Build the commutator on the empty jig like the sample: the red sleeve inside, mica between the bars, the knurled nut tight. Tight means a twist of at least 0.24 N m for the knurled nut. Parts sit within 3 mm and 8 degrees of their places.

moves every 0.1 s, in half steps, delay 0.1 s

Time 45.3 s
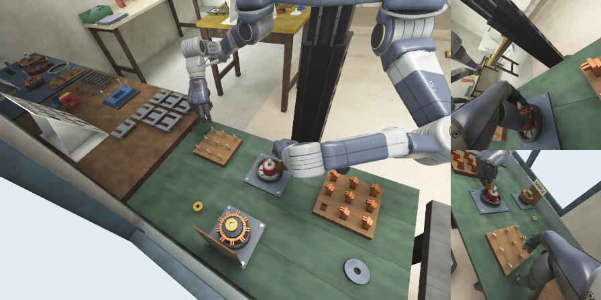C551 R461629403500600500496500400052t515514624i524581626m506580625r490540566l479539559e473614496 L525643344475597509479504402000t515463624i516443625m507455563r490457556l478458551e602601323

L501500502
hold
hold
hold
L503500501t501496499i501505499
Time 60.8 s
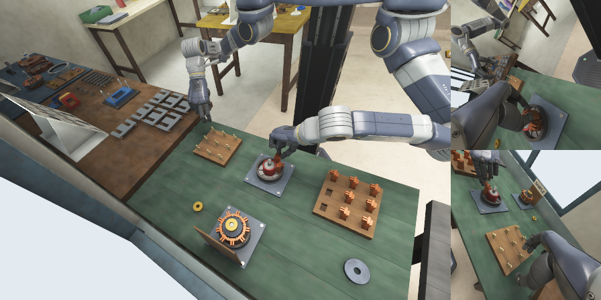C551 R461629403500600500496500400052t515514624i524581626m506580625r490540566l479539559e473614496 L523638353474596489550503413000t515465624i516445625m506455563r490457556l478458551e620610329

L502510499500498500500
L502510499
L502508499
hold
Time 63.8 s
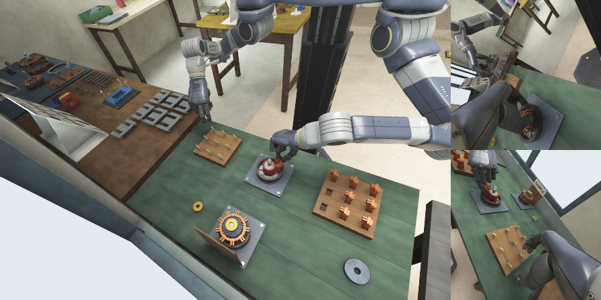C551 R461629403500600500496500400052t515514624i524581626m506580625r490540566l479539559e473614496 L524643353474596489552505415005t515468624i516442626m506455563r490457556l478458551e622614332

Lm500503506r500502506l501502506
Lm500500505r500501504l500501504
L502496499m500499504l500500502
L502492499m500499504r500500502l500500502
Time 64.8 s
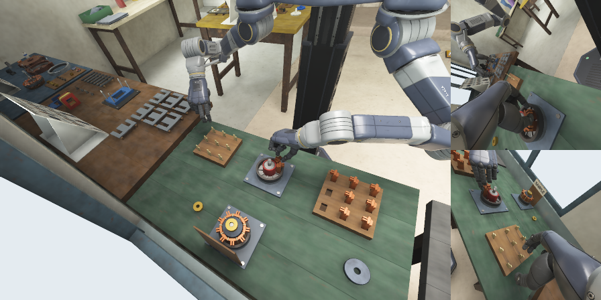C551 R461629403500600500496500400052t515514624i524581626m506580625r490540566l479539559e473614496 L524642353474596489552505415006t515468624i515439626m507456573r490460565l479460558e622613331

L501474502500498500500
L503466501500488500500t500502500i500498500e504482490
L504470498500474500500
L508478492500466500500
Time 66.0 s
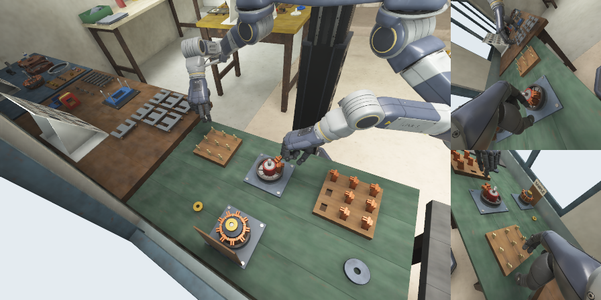C551 R461629403500600500496500400052t515514624i524581626m506580625r490540566l479539559e473614496 L532635342488598481591504459010t515471624i515436626m507456574r490460566l479461559e633611334

L523500468505462496500
L523500468506462498500
L523500468504464498500
L523502468504464498500e515500511
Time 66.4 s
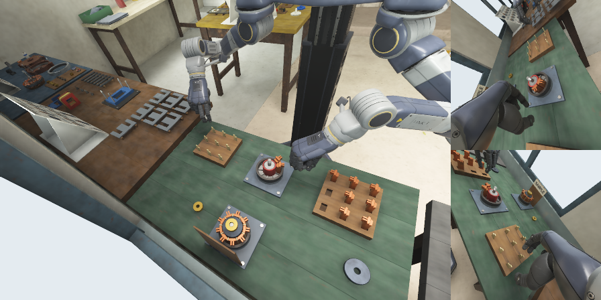C551 R461629403500600500496500400052t515514624i524581626m506581625r490540566l479539559e473614496 L537635335495599484599503487010t515471624i515436626m507456574r490460566l479461559e637613338

L522502469504464498500
L523500468504464500500
L524500470506464499500
L524500470506464499500
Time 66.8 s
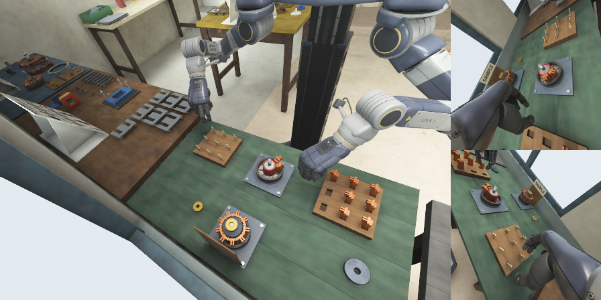C551 R461629403500600500496500400052t515514624i524581626m506580625r490540566l479539559e473614496 L542636328500599487599502515010t515471624i515436626m507456574r490460566l479461559e640614341

L523500468504464500500
L525500467504462500500
L525500467505462502500
L523502468505464502500e505504507
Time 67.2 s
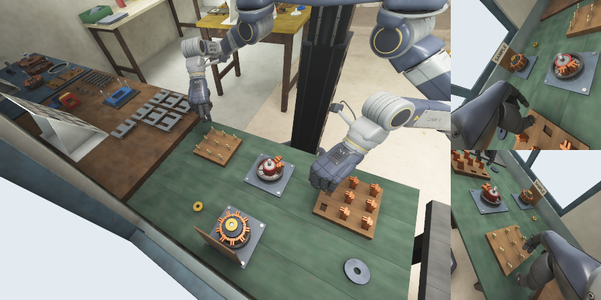C551 R461629403500600500496500400052t515514624i524581626m506581625r490540566l479539559e473614496 L547636320503600492590501543010t515471624i515436626m507456574r490460566l479461559e641616343

L523502468503464503500
L523500468503464503500
L523500468505464502500
L525504467505464502500
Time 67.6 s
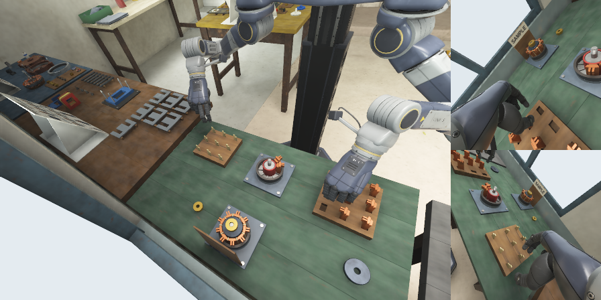C551 R461629403500600500496500400052t515514624i524581626m506580625r490540566l479539559e473614496 L552636313502600496575501566010t515471624i515436626m507456574r490460566l479461559e642617345

L526510469503464503500
L520518476501470502500
L511528489500484500500e501512513
L502528499
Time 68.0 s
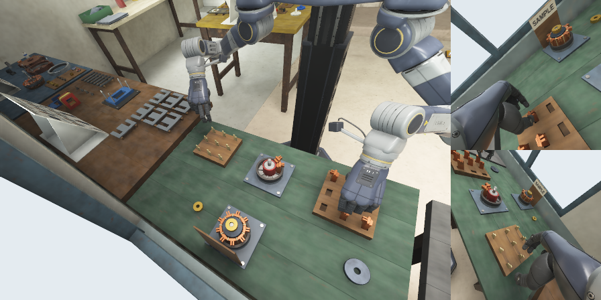C551 R461629403500600500496500400052t515514624i524581626m506581625r490540566l479539559e473614496 L557639307500600500555500584010t515471624i515436626m507456574r490460566l479461559e641620347

hold
L501502502
hold
hold
L502502499
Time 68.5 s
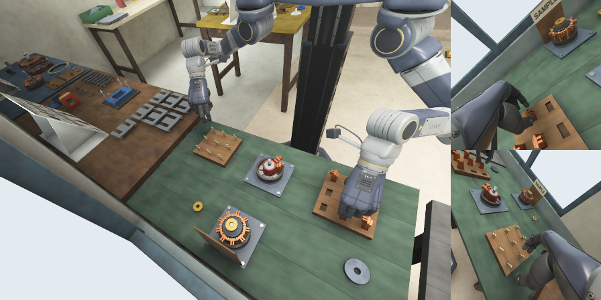C551 R461629403500600500496500400052t515514624i524581626m506580625r490540566l479539559e473614496 L557643306501600500553500585010t515471624i515436626m507456574r490460566l479461559e641621349

L502506499
L502512499
L503516501
L503514501
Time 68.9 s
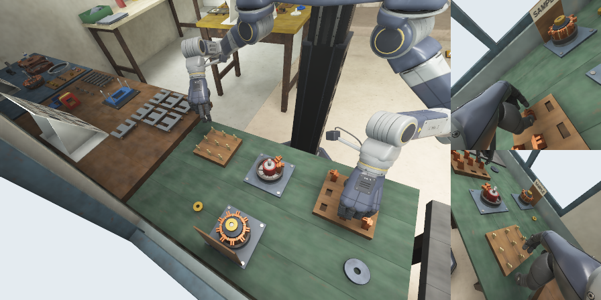C551 R461629403500600500496500400052t515514624i524581626m506580625r490540566l479539559e473614496 L557645306501600500553500585010t515471624i515436626m507456574r490460566l479461559e641622349

L503510501
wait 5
L501498502
hold
hold
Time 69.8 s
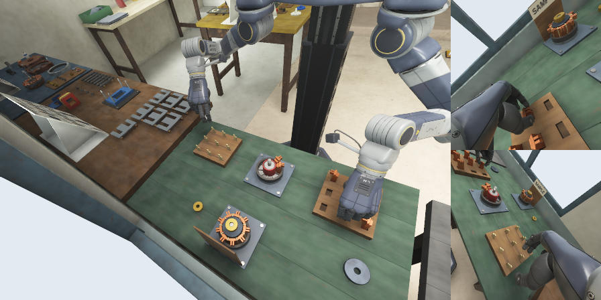C551 R461629403500600500496500400052t515514624i524581626m506581625r490540566l479539559e473614496 L558646306501600500553500585010t515471624i515436626m507456574r490460566l479461559e641623351

Lt500496500i500505500
Lt500495500
Li500506500
Lt500496500i501504500
Lt500496500
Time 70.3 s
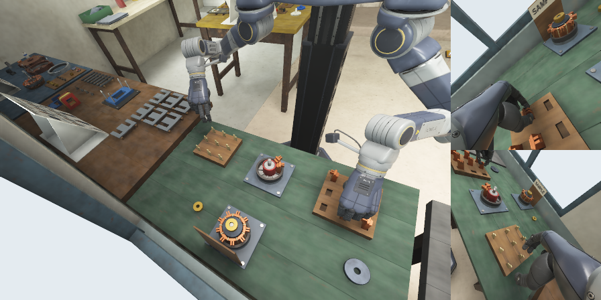C551 R461629403500600500496500400052t515514624i524581626m506581625r490540566l479539559e473614496 L558646306501600500553500585003t515466624i516441626m507456574r490460566l479461559e641623351

Lt500500499i501503499
Lt500496499i501507498m500501499r500500499l500500499
Lt501492497i502511496m500500497r500500497l501500497
Lt501490497m500500497
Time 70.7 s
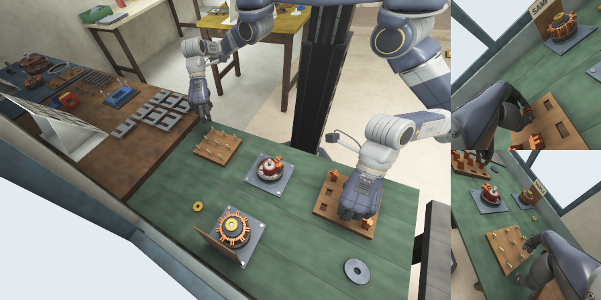C551 R461629403500600500496500400052t515514624i524581626m506580625r490540566l479539559e473614496 L558646306501600500553500585001t515466624i516444626m507456574r490460566l479461559e641623351

L501498502t501490497m500500497r500500497l501499497
Li501509497m500500497r500500497l501500497
Lm500500497l500500498
Lm500500497r500500497l500500498
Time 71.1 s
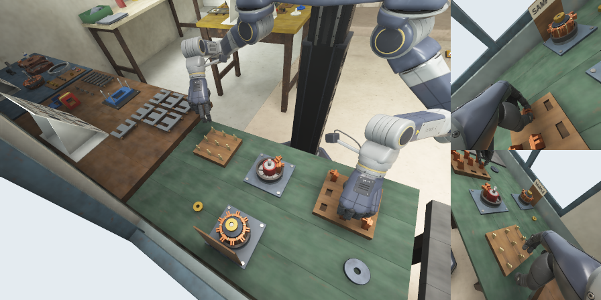C551 R461629403500600500496500400052t515514624i524581626m506580625r490540566l479539559e473614496 L558646306501600500553500585000t515465624i517445625m507456570r490460562l479461555e641623351

L501496502t502489497i501511496m500500497l500500498
L500484500t502486496i502514495m500500497r500499497l500499498
L500470500501502502500t502486495m500500497
L501458502500514500500t502486495r500499498l500499499
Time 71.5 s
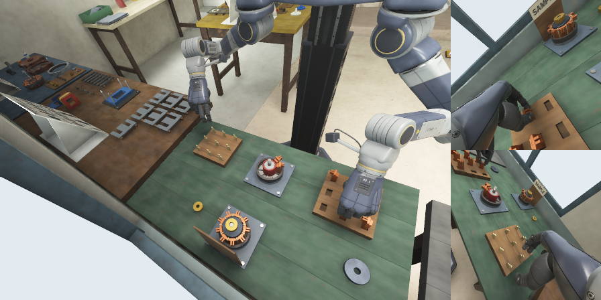C551 R461629403500600500496500400052t515514624i524581626m506580625r490540566l479539559e473614496 L557645306501600500553500585000t515464624i517445626m507456566r490460559l479460553e641623350

L503448501500526500500t502488496m500499498r500499498l500499499e514464472
L503446501500532500500t502489496i501513495
L500450504500536500500t502490497i501512496r500499499l500499499
L490462517500536500500i501511496r500498499
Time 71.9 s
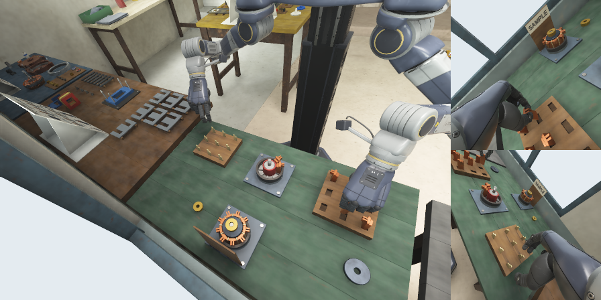C551 R461629403500600500496500400052t515514624i524581626m506581625r490540566l479539559e473614496 L558635306501600500567500574000t515464624i517444626m507455563r490459557l478459551e643616345

L478478531500534500500
L468490542500532500500t501491497i501510496
L462496549498532501500e487494486
L460496554498530501500i501509497
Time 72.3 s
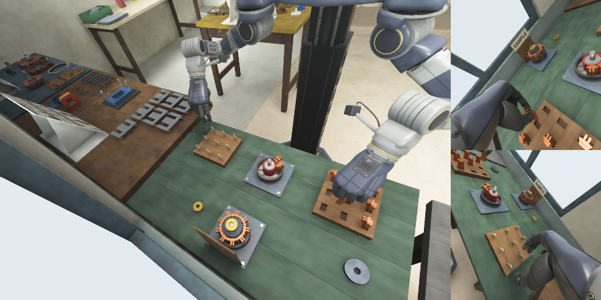C551 R461629403500600500496500400052t515514624i524581626m506580625r490540566l479539559e473614496 L553629312501600500584499554000t516465624i516445626m507455563r490457556l478458551e643613342

L463496555500530500500t502489496i502510496
L462496553500532500500t502487496i502512496
L461496551500532500500i502513495
L463498551500530500500t501486496i502514495
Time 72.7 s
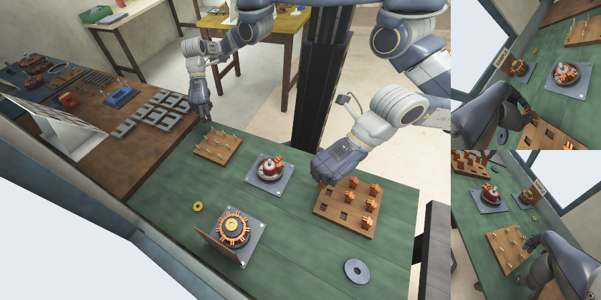C551 R461629403500600500496500400052t515514624i524581626m506580625r490540566l479539559e473614496 L544629323501600498595500532000t516464624i516444626m507455563r490457556l478458551e638612338

L463498551498530501500e472490479
L461498551498530501500t501488496
L461496551500530500500t502489496i502512495
L460496554500532500500t502491497i502510496
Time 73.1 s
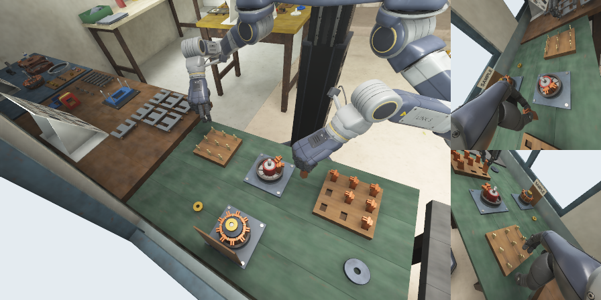C551 R461629403500600500496500400052t515514624i524581626m506580625r490540566l479539559e473614496 L535629334501600497600500509000t515464624i516444626m507455563r490457556l478458551e631610333

L460496554498532501500t501492498i501509497
L462496553498530501500t501490497i502510497
L463496551501530502500t501488496i502512496
L463496551501530502500t501489496e452488484
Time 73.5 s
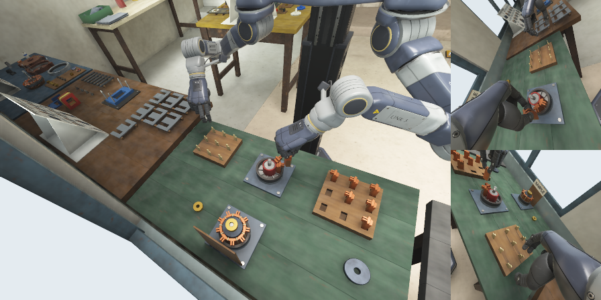C551 R461629403500600500496500400052t515514624i524581626m506580625r490540566l479539559e473614496 L526628346500600496599499485000t516465624i516444626m507455563r490457556l478458551e620609328

L465498550498530501500t501490497i501510496
L474506537498522501500t501491497
L488510523501512502500t501492498i502509497
L498506510501506502500t501490497i502510497
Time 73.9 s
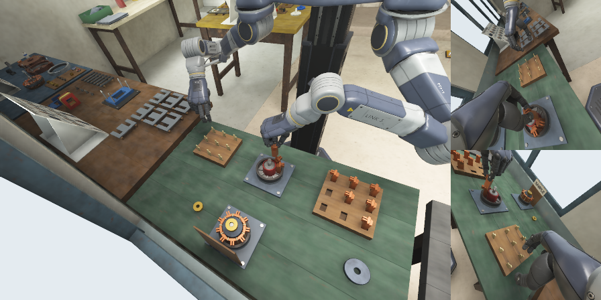C551 R461629403500600500496500400052t515514624i524581626m506580625r490540566l479539559e473614496 L518629356499600496594499465000t516465624i516444626m507455563r490457556l478458551e610607325

L502500504t501489496i502511496
hold
Lt501491497i501510496
Lt501490497i501510496
